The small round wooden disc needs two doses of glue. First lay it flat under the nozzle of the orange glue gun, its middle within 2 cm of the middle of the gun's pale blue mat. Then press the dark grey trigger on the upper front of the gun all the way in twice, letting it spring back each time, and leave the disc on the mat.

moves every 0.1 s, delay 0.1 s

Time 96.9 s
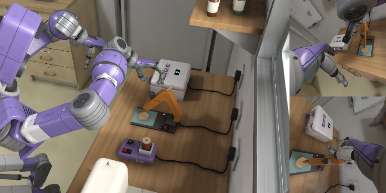C541 R502686479534587463574500567033t569584587i522634606m503630621r484605621e454651407 L448675501500600500413500451096t515512623i521394624m504394625r487393622e392662546

Ri504506494m501519486r499529486
Rt493503500i499493507m500501499r500504497
Rt496486510i492463523m499463518r501479513
Rt489470514i491429526m500414506r504430510
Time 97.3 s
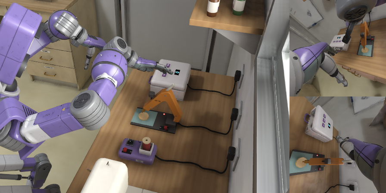C541 R502686479534587463574499567020t556600579i522629611m504640614r483634608e454651407 L448675501500600500413500451096t515512623i521394624m504394625r487393622e392662546

Rt478458508i495421514m502405471r506407475
Rt469455496m503435453r506428451
Rt477469495i501476497r503471453
Rt487485494m501496487
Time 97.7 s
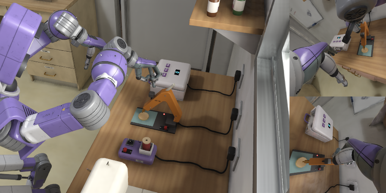C541 R502686479534587463574499567000t528550584i517553626m506544581r490540573e454651407 L448675501500600500413500451096t515512623i521394624m504394625r487393622e392662546

Rt495495498i500498500m500499494r500500493
Rm500500496
Rt498498499i500497499
Ri500497499
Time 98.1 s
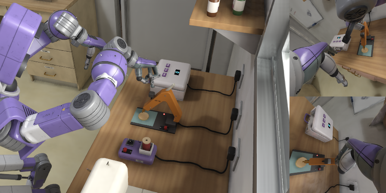C541 R502686479534587463574499567000t521544581i517547624m506543575r490540566e454651407 L448675501500600500413500451096t515512623i521394624m504394625r487393622e392662546

Rm500500499
hold
hold
hold
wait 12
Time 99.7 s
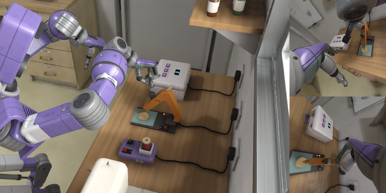C541 R502686479534587463574499567000t521544581i517547624m506543574r490540566e454651407 L448675501500600500413500451096t515512623i521394624m504394625r487393622e392662546

hold
R500509499
R500516499
R500518499
R500514499
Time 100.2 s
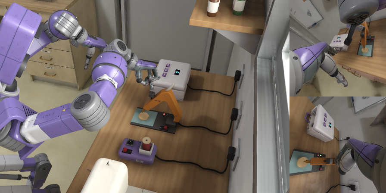C541 R502690478534587463574500567000t521544581i517547624m506543574r490540566e455653406 L448675501500600500413500451096t515512623i521394624m504394625r487393622e392662546

R500511500
R500510500
R500511500i500501500e503507500
R501511500
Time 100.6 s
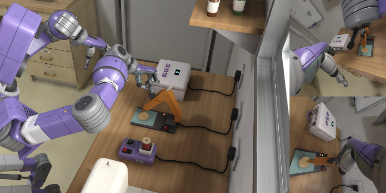C541 R502695478534586463574499567000t521544581i517547624m506543574r490540566e456654406 L447675501500600500413500451096t515512623i521394624m504394625r487393622e392662546

Ri500502501
R500507500
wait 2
R500502500i499504501
R499496501
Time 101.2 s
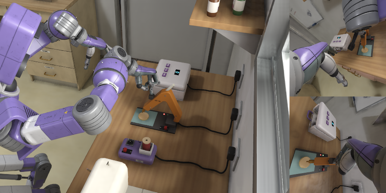C541 R502695479535586463574498567000t521544580i517546624m506543574r490540566e456655406 L447675501500600500413500451096t515512623i521394624m504394625r487393622e392662546

R500489501
R500486500i499504501
R501490499i499505501
R501497499i499504501
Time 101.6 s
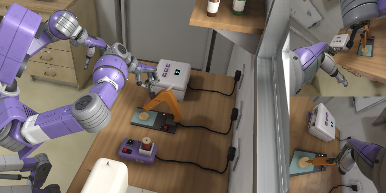C541 R502690478534587463574500567000t521544580i517547624m506543574r490540566e455652406 L447675501500600500413500451096t515512623i521394624m504394625r487393622e392662546

R500504500i500502501
R500509500
R500512500i500501500e503507500
R500512500e503508500
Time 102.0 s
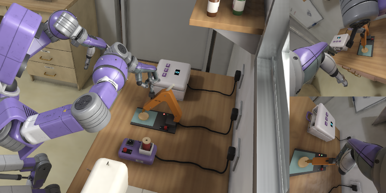C541 R502693479534586463574499567000t521545581i517548625m506543574r490540566e455654406 L447675501500600500413500451096t515512623i521394624m504394625r487393622e392662546

R500511500i500499500
R500510500
Ri500502501
Ri500499500
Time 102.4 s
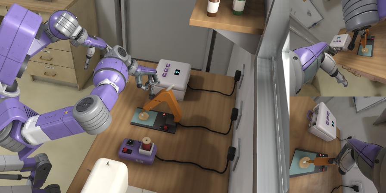C541 R502695479535586463574498567000t521545581i517548624m506543574r490540566e456655406 L447675501500600500413500451096t515512623i521394624m504394625r487393622e392662546

hold
hold
R500498500
R499489500
R498478500
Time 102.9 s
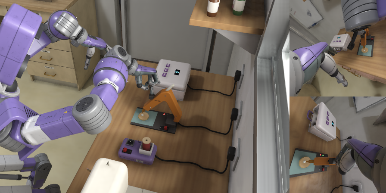C541 R502692479534586463574499567000t521545581i517547624m506543574r490540566e455654406 L448675501500600500413500451096t515512623i521394624m504394625r487393622e392662546

R494473499i500501500e496490501
R482470496i500501500e494488496
R468473492e492486490
R461476489i500499500e491485488
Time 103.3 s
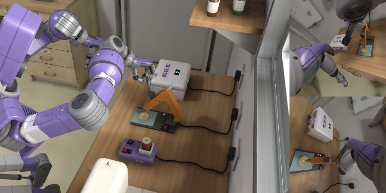C541 R495682477534587463574499567000t521545581i517548624m506543574r490540566e453649404 L448675501500600500413500451096t515512623i521394624m504394625r487393622e392662546

R461479489i500498500e491486489
R470486492i500499500e493490493
R478490494
R489495497i500501500
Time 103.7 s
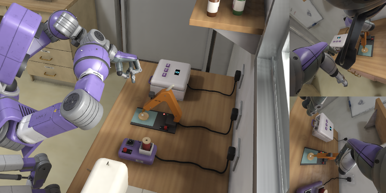C541 R482675473534586463574499567000t521545581i517547624m506543574r490540566e450644400 L447675501500600500413500451096t515512623i521394624m504394625r487393622e392662546

hold
hold
hold
Rt500500502i499505502m500500501
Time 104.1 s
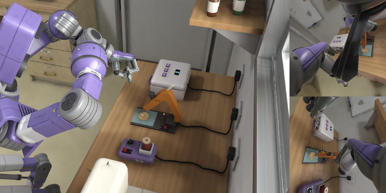C541 R481674473534587463574499567000t521544580i518546624m506543574r490540566e449644400 L448675501500600500413500451096t515512623i521394624m504394625r487393622e392662546

Rt499499515i498519505m499501512r500499505
Rt497483537i497539505m499510532r499501525
Rt495455541i503550500m498538547r498527550
Rt495446527i505540497m499559538r498555550
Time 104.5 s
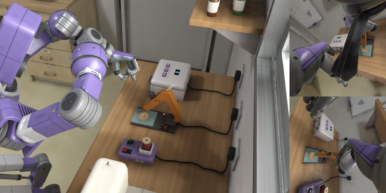C541 R481674473534587463574500567022t518530616i516581629m505553607r489542593e449644400 L448675501500600500413500451096t515512623i521394624m504394625r487393622e392662546

Rt497460508i504524495m499553518r498564529
Rt499481498i503511497r500538507
Rm500510499r500517498
Rr500507499
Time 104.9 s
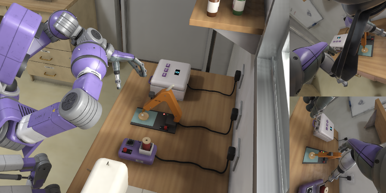C541 R481674473534587463574500567096t515489623i521606624m504606625r488602622e449644400 L447675501500600500413500451096t515512623i521394624m504394625r487393622e392662546

hold
hold
hold
hold
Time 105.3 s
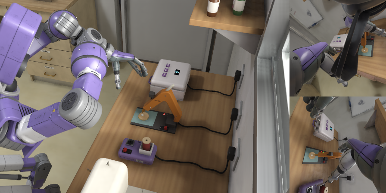C541 R481674473534587463574499567096t515488623i521606624m504606625r488607622e449644400 L447675501500600500413500451096t515512623i521394624m504394625r487393622e392662546

hold
hold
hold
hold
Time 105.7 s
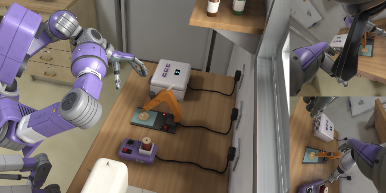C541 R481674473534587463574499567096t515488623i521606624m504606625r488607622e449644400 L447675501500600500413500451096t515512623i521394624m504394625r487393622e392662546

hold
hold
hold
hold
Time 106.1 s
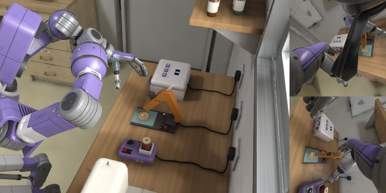C541 R481674473534587463574499567096t515488623i521606624m504606625r488607622e449644400 L447675501500600500413500451096t515512623i521394624m504394625r487393622e392662546

done
